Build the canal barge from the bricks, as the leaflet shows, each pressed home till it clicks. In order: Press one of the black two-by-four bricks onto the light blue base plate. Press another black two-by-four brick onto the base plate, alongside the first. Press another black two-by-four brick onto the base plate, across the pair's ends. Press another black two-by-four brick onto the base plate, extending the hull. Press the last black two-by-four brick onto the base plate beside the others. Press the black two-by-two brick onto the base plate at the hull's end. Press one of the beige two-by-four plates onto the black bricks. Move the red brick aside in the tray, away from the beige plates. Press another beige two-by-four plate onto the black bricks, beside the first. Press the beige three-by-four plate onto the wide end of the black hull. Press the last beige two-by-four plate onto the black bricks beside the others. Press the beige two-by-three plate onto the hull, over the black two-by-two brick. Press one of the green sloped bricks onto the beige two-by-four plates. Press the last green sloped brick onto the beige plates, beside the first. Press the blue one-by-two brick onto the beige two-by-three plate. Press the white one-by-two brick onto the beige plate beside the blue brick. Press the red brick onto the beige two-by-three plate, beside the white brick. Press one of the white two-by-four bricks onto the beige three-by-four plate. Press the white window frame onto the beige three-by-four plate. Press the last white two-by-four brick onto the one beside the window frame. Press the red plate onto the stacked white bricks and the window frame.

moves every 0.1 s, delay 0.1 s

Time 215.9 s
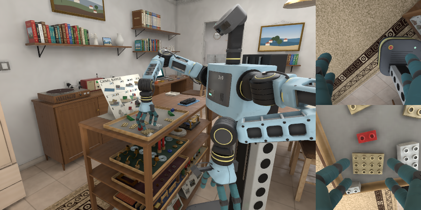C515 R483590476501600501569499572057t519464631i519537631m481537631r481463631e507503538 L546601359503600498480502598112t519566631i519434631m481434631r481566631e610527331

hold
hold
Rt500495501i500504501m500504501r500496501
Rt500486502i500513502m500514502r500486502
Rt500477501i500523501m500523501r500477501
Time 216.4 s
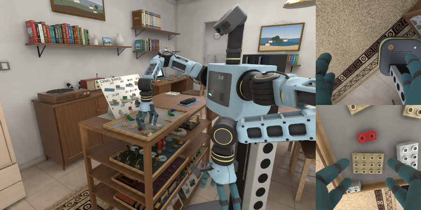C515 R483590476501600501569499572066t519458632i519541632m481541632r481459632e507503538 L546601359503600498480502598112t519566631i519434631m481434631r481566631e610527331

Rt500477499i500523499m500525499r500475499
Rt500484498i500518498
hold
Rt500497499
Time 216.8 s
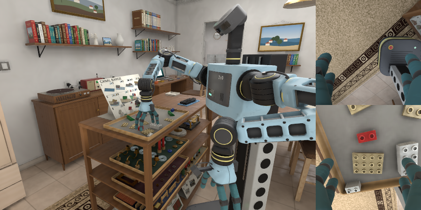C515 R483590476501600501569499572110t519436631i519563632m481563631r481437631e507503538 L546601359503600498480502598112t519566631i519434631m481434631r481566631e610527331

Rm500502500r500498500
Rt500505500i500494500m500494500r500506500
Rt500513500i500488500m500488500r500513500
Rm500488500
Rt500512500i500490500m500489500r500511500
